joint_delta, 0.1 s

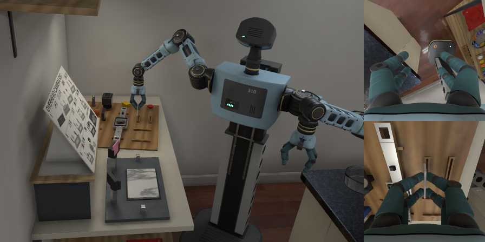R joints 56 143 -114 95 -58 46 -7, -36 -645 104, 0 -1 -100, -50 87 -1, 0, tips 19 -6 131, 19 9 131, -19 8 130, -19 -7 131. L joints 82 78 -61 126 -78 108 -41, 360 300 300, 0 0 -100, 0 -100 0, 60, tips 19 38 131, 19 -38 131, -19 -37 131, -19 38 131. Torso joints 728. Base. Camera 1510 353 978, -81 -37 -46, -46 89 9

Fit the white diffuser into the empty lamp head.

R480463556467515537525500t500512494i500480489m500483491r500517491 L500500500499500500500501t500500500i500501500m500500500r500500500 B500500500
